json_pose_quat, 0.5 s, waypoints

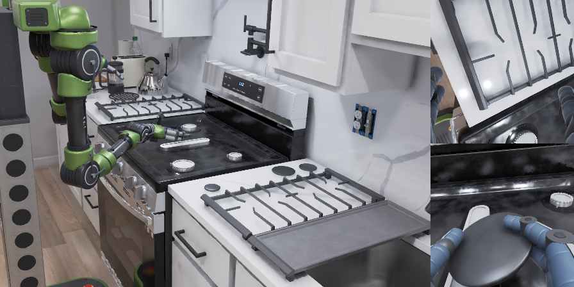R 565 35 58, 96 -3 -26, -3 -100 2, 48, tips 0 -54 145, 12 10 146, -12 13 147. L 421 600 181, 43 15 -89, 86 -37 35, 126, tips 0 75 145, 12 -74 147, -12 -74 147. Base. Camera -272 -1754 725, 46 82 -34, 88 -48 3
{"right": {"position": [0.565, 0.035, 0.058], "rotation": [0.017, 0.794, -0.004, 0.608], "gripper": 0.048, "thumb": [0.000, -0.054, 0.145], "index": [0.012, 0.010, 0.146], "middle": [-0.012, 0.013, 0.147]}, "left": {"position": [0.421, 0.600, 0.181], "rotation": [0.062, 0.796, 0.558, 0.225], "gripper": 0.126, "thumb": [0.000, 0.075, 0.145], "index": [0.012, -0.074, 0.147], "middle": [-0.012, -0.074, 0.147]}, "base": [0.000, 0.000, 0.000]}

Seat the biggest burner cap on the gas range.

{"right": {"position": [0.505, 0.245, 0.058], "rotation": [0.004, 0.794, 0.012, 0.608], "gripper": 0.047, "thumb": [0.000, -0.053, 0.146], "index": [0.012, 0.014, 0.147], "middle": [-0.012, 0.009, 0.145]}}
